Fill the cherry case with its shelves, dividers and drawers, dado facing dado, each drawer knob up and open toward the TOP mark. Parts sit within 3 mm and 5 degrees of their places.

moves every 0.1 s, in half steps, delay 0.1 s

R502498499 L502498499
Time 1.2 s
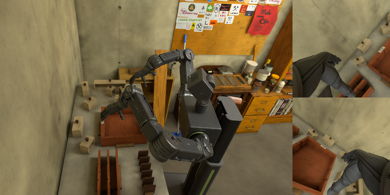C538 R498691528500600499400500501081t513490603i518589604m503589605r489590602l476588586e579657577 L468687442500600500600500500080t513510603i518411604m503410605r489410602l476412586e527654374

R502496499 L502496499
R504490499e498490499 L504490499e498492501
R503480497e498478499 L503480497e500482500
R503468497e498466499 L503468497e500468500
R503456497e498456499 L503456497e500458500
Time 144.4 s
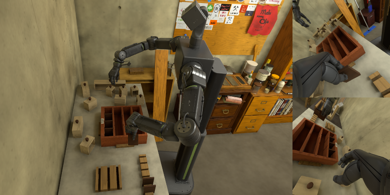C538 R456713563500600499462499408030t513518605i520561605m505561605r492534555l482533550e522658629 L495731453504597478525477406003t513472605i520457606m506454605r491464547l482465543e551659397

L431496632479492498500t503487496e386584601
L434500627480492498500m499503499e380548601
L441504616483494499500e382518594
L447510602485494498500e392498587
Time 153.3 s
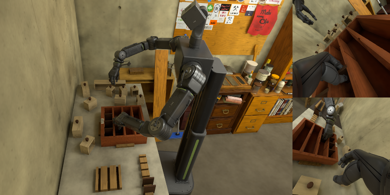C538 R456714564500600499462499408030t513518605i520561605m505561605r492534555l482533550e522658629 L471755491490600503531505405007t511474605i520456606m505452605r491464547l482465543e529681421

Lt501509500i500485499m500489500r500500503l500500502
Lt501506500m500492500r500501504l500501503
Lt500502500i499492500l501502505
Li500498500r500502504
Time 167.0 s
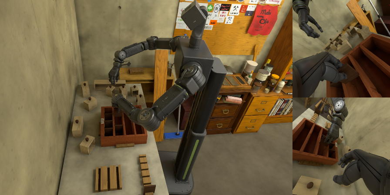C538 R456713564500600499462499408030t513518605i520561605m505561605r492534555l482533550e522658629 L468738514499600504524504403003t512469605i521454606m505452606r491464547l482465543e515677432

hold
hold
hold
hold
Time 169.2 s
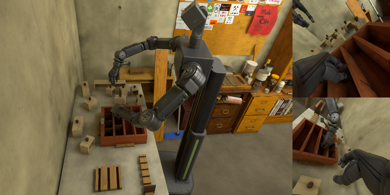C538 R456714564500600499462499408030t513518605i520561605m505561605r492534555l482533550e522658629 L468755514502600507524506403003t512469605i521454606m506452605r491464547l482465543e518684438

hold
Lt502491497i499505498m499504498
Lt501497499i500502499m500501499
Lt500501500i500499500m500499500
Lt500501500i500498500m500499500
Lt500502500i499498500m500498500
Lt500502500i499497500m500497500
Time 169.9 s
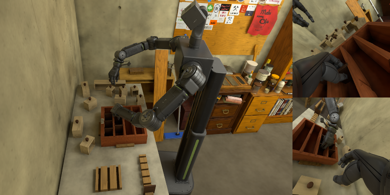C538 R456714564500600499462499408030t513518605i520561605m505561605r492534555l482533550e522658629 L468755514502600507524506403006t512471605i521452606m506451605r491464547l482465543e518684439

Lt500505500i499493500m500495500r500501501l500501501
Lt500509499i500489499m500490500l500500502
Li500491499m500492500r500501505l500501503
Lm500496500r500501504l501501505
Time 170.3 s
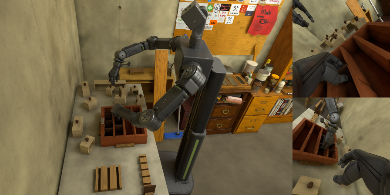C538 R456714564500600499462499408030t513518605i520561605m505561605r492534555l482533550e522658629 L468755514502600507524506403017t512476605i520446606m505445605r491465548l482465544e518684439

Lt500501500i500499500
Lr500502503l500500502
L502494499r500501503l500500501
L502468499r500500502l500500501e490484486
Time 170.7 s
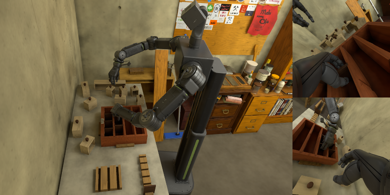C538 R456714564500600499462499408030t513518605i520561605m505561605r492534555l482533550e522658629 L468755514502600507524506403026t512480605i520441606m505441605r491467553l482466548e518684438

L503438497r500500501l501501502e488470472
L511412476r500499501l500500501e495456447
L524404449l500500501
L543426406498502501500
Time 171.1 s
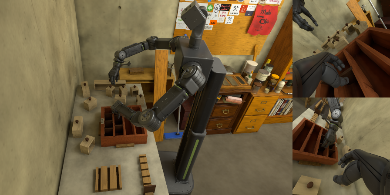C538 R455714564500600499462499408030t513518605i520561605m505561605r492534555l482533550e522658629 L468747513501600507524506403026t512480605i520441606m505441605r491467554l482467550e517680434

L557454372r500500501
L569482348498504499500
L575494340498504499500
L574500338498504499500
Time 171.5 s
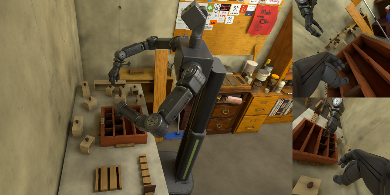C538 R456714564500600499462499408030t513518605i520561605m505561605r492534555l482533550e522658629 L476737495500600506523506403026t512480605i520441606m505441605r491466556l482467550e526672416

L574502338498504499500
L574500336498504499500
L574500336
L573498334496502499500
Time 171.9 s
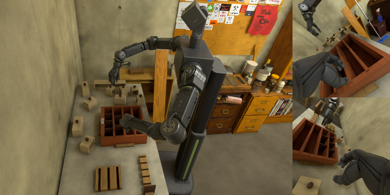C538 R456713564500600499462499408030t513518605i520561605m505561605r492534555l482533550e522658629 L487737468500600505521505402026t512480605i520441606m505441605r491466556l482467550e542662401

L575500333496502499500
L575500333496504499500
L575502333
L574500336496504501500
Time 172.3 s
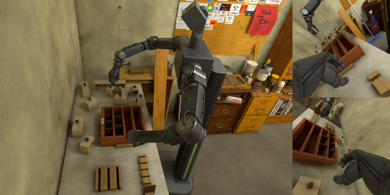C538 R456713564500600499462499408030t513518605i520561605m505561605r492534555l482533550e522658629 L500737440501600503520503402026t512480605i520441606m505441605r491466556l482467550e555649394

L574498336
L574498338496502501500
L573500340496502501500
L570508350
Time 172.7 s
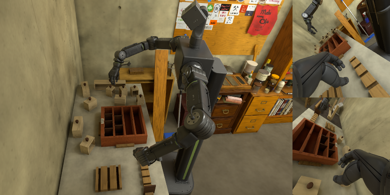C538 R456713564500600499462499408030t513518605i520561605m505561605r492534555l482533550e522658629 L511737412500600502519502402026t512480605i520441606m505441605r491466556l482467550e561639392

L562520364496504499500
L545538407
L527548450
L512540484
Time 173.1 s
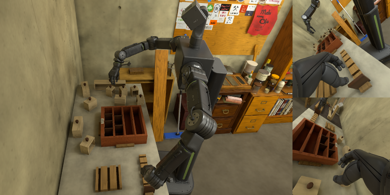C538 R456713563500600499462499408030t513518605i520561605m505561605r492534555l482533550e522658629 L521740389499600501517501401026t512480605i520441606m505441605r491466556l482467550e562641392

L506522498
L503506503498500501500
L503500503
hold
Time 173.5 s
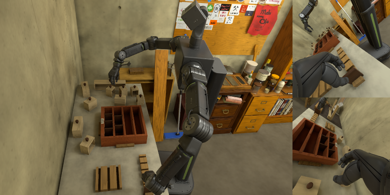C538 R455713563500600499462499408030t513518605i520561605m505561605r492534555l482533550e522658629 L523745386500600500517500401026t512480605i520441606m505441605r491466556l482467550e561646392

hold
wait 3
L501498504
hold
hold
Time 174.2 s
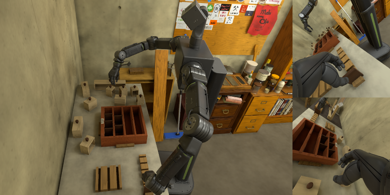C538 R456713563500600499462499408030t513518605i520561605m505561605r492534555l482533550e522658629 L523745387500600500517500401026t512480605i520441606m505441605r491466556l482467550e561646392

hold
L502514506
L502528508
L504538507
L504540505t500497500i500504500m500503500e484534509
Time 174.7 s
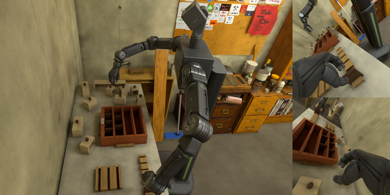C538 R456713563500600499462499408030t513518605i520561605m505561605r492534555l482533550e522658629 L522747387500600500517500401026t512480605i520441606m505441605r491466556l482467550e560647393

L504538505t500495500i500506500m500505500e486530510
L501532504t500495500i500506500m500505500e488528510
L503520503498500499500t500495500i500506500m500505500
Lt500495500i500506500m500505500
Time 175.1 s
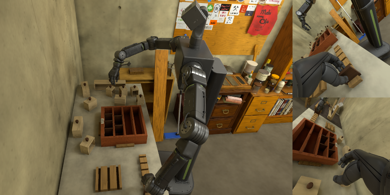C538 R456713563500600499462499408030t513518605i520561605m505561605r492534555l482533550e522658629 L523754388500600500517500401017t512476605i520446606m505445605r491466556l482467550e558653394

L502502501t500495500i500506500m500506500
Lt500495500i500506500m500506500
Lt500499500i500507500m500506500
Li499502499m500506499
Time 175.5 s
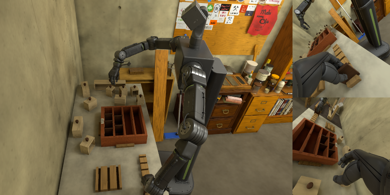C538 R456713563500600499462499408030t513518605i520561605m505561605r492534555l482533550e522658629 L523755388500600499517499401006t512471605i521453606m506452606r491466556l482467550e558654395

Lt501493498i498504498m500502498
Lt502483494i498506497m499503497r500500498l501500498
Lt503476491i498509497m499506496
L502496501t503477491i498511496m499509496r500500497
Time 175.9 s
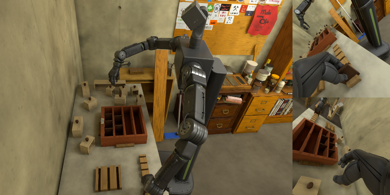C538 R456713563500600499462499408030t513518605i520561605m505561605r492534555l482533550e522658629 L523755388500600499517499401003t513470605i520454606m505454605r491466555l482467549e558654395

L502482501t502479491i497512495m499510495l500500498
L502462501r500500498
L502436501r500500498l500500498
L504418501r500500498l501500498
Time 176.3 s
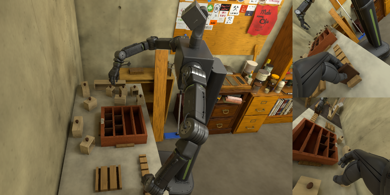C538 R456713563500600499462499408030t513518605i520561605m505561605r492534555l482533550e522658629 L523753388500600499517499401002t512469604i520455606m505454605r492467552l482467547e558652394

L502408501
L502408501r500500498l500500498
L501422504
L503438503
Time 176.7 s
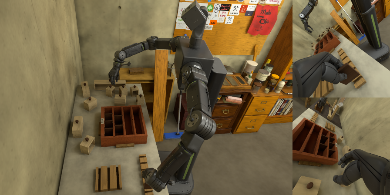C538 R456713563500600499462499408030t513518605i520561605m505561605r492534555l482533550e522658629 L523739387500600499517499401002t512469604i520455606m504454605r492467550l482466545e562639392

L503462503r500499498l500499499
hold
hold
hold
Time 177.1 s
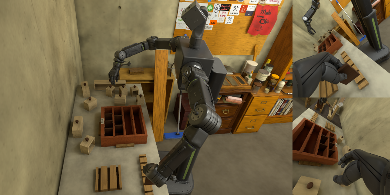C538 R456713564500600499462499408030t513518605i520561605m505561605r492534555l482533550e522658629 L523731388500600499517499401002t512469604i520455606m504454605r492466548l482466544e564632391

hold
L495498526t502482493i498510496m500508496r500499499l500499499
L485498555498500499500t502484494i498509496m500507496
L474498594493500498500t501486495i498508497m501506497
L464498622491498497500t501487495i498507497r500499500
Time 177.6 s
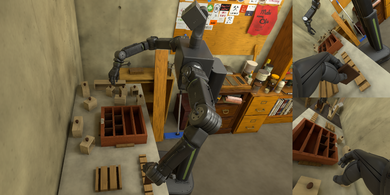C538 R456713563500600499462499408030t513518605i520561605m505561605r492534555l482533550e522658629 L522731391501600499517499401002t512470604i521455606m504454605r492465547l482465543e564632391

L460496644488498495500t501488496m500505498
L454494654488498495500
L453496656489500497500i498505498
L451496657489500497500t502489496
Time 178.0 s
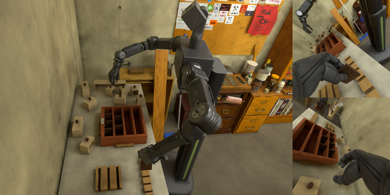C538 R456713564500600499462499408030t513518605i520561605m505561605r492534555l482533550e522658629 L516731412504600492517491402003t511470604i520455605m505453605r492464547l481465543e564631391

L453496656489498497500i499505498
L452496654489498497500
L452496654489498497500
L451496655489498497500t502489497
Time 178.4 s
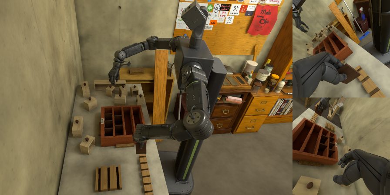C538 R456713564500600499462499408030t513518605i520561605m505561605r492534555l482533550e522658629 L508731438507599485517484403003t511470604i520455605m505453606r492464547l481465543e559643392

L451496655487498498500
L451496655487498498500
L452496654487498498500e399608587
L454498652488498495500e392592599
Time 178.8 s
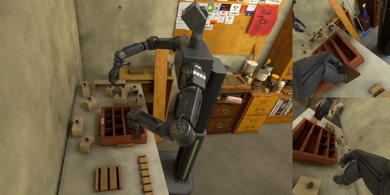C538 R456713564500600499462499408030t513518605i520561605m505561605r492534555l482533550e522658629 L498731467509597477517476404003t511470604i521455605m505453606r492464547l481465543e543668404

L457500642489498497500e388560601
L461504633491498497500e387530597
L468508614491500498500e397504587
L471510599493500498500e407490580
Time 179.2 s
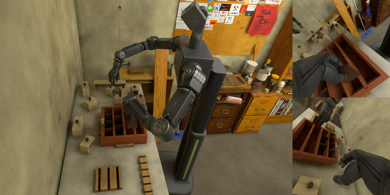C538 R455714564500600499462499408030t513518605i520561605m505561605r492534555l482533550e522658629 L492731488512595472517470406003t511470605i521455605m505453606r492464547l481465543e529676417

L477512582495500497500e425488571
L480514571496500499500e443496567
L482512560496500499500
L485510548
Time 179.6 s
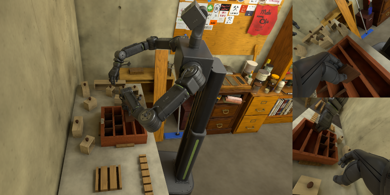C538 R456714564500600499462499408030t513518605i520561605m505561605r492534555l482533550e522658629 L486734505514593467517465408003t511470605i521455605m505453606r492464547l481465543e513675432

L493506531
Lt503489497
hold
hold
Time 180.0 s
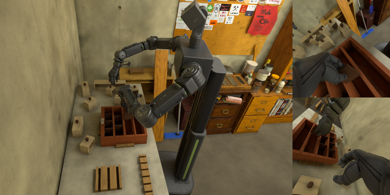C538 R456714564500600499462499408030t513518605i520561605m505561605r492534555l482533550e522658629 L485735510514593466516464408003t512470605i521455605m505453606r492464547l481465543e512676436

hold
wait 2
L503500497
L503500495
hold
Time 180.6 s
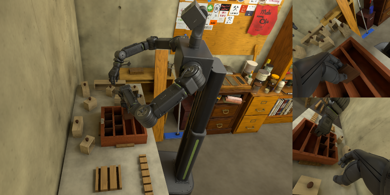C538 R456714564500600499462499408030t513518605i520561605m505561605r492534555l482533550e522658629 L485735510514593466517464408003t512470605i521455605m505453606r492464547l481465543e512676436

hold
hold
hold
L502502501493496506500
L502504506491494511500e488492510
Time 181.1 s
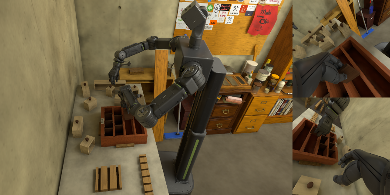C538 R456714564500600499462499408030t513518605i520561605m505561605r492534555l482533550e522658629 L485735510514593466517464408003t512470605i521455605m505453606r492464547l481465543e512676436

L502506506491494511500
L501504502e485484507
L500504500498500501500e489488503
L498502499499502498500
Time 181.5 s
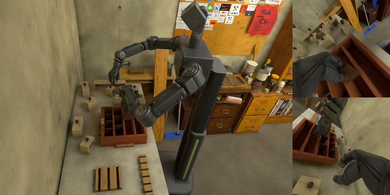C538 R456714564500600499462499408030t513518605i520561605m505561605r492534555l482533550e522658629 L485736510511592463521461410003t512470605i521455605m505453606r492464547l481465543e510675437

L498502499501506498500
L498500501501508498500
L498500501501510498500
L501500502501510498500
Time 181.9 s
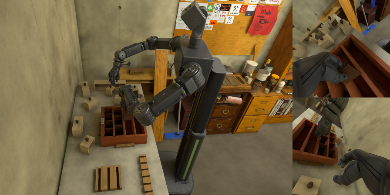C538 R456714564500600499462499408030t513518605i520561605m505561605r492534555l482533550e522658629 L484737510511592462518461410003t512470605i521455605m505453606r492464547l481465543e509673438

L500500500499506498500
hold
hold
L502498499
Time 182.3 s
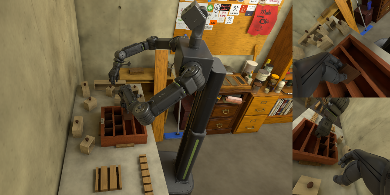C538 R456714564500600499462499408030t513518605i520561605m505561605r492534555l482533550e522658629 L484737511510592462514461409003t512470605i521455605m505453606r492464547l481465543e509673438

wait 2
L506500498502502508500
L510500499504504513500
L510500499505504515500
L510500499502500514500
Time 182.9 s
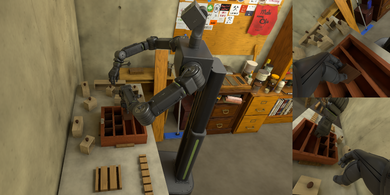C538 R456714564500600499462499408030t513518605i520561605m505561605r492534555l482533550e522658629 L484737511506593463515462408003t512470605i521455606m505453606r492464547l481465543e510674437

L506500500501496510500
L503500503500490506500
L501500504502488506500
L502498501506490505500
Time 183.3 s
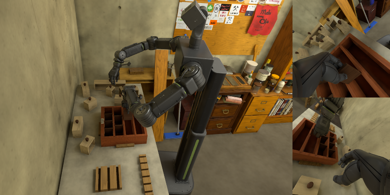C538 R456714564500600499462499408030t513518605i520561605m505561605r492534555l482533550e522658629 L485737511501593463518464409003t512470605i521455606m505453606r492464547l481465543e510674436

L506498492519494507500
L507496483530496510500
L509496474539498511500m500506496
L510498470543500510500
